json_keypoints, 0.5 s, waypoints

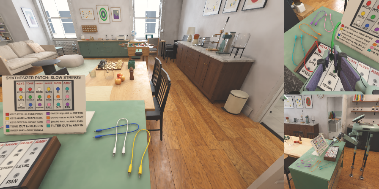R 494 610 201, 60 40 -69, 56 -83 0, 11. Base. Head -1 31. Camera 246 -2 488, 86 -2 -51, -2 -100 0
{"arm": {"points": [421.7, 561.1, 284.2, 485.1, 622.2, 201.2, 502.2, 596.8, 201.2]}, "base": [0.0, 0.0, 0.000], "head": [-0.023, 0.541]}

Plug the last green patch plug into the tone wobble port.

{"arm": {"points": [400.1, 592.5, 202.5, 473.7, 648.4, 125.3, 484.2, 631.0, 125.4]}, "base": [-0.1, 0.2, 0.000]}
